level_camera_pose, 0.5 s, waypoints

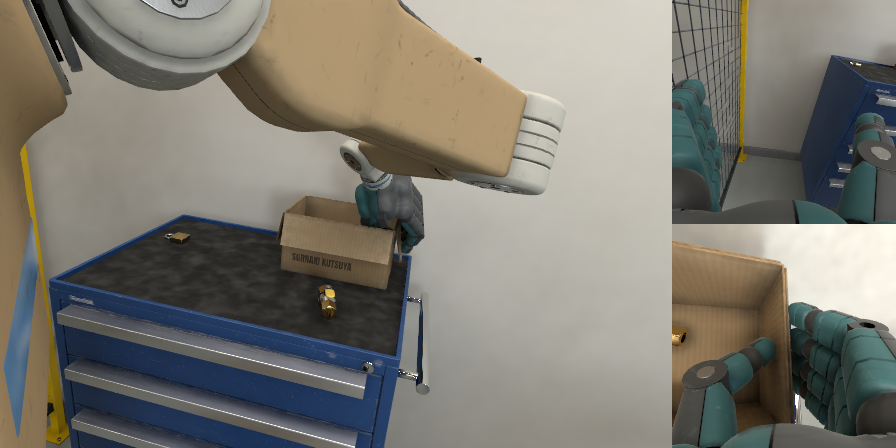R 177 301 875, 42 75 52, 91 -33 -26, 10, tips 0 -22 179, 43 13 183, 14 13 183, -14 13 183, -43 13 183. L -881 385 400, 22 7 97, 96 -18 -21, 156, tips 0 97 180, 43 -93 183, 14 -93 183, -14 -93 183, -43 -93 183. Camera 1381, 3 32 95, 99 -11 0
R544575469542575552591467474010t500500500i500500500m500500500r500500500l500500500 L280596350522507597596482479156t500500500i500500500m500500500r500500500l500500500

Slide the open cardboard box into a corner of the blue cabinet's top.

R544576469542575552591467474022t500493500i500506499m500506499r500506499l500506499
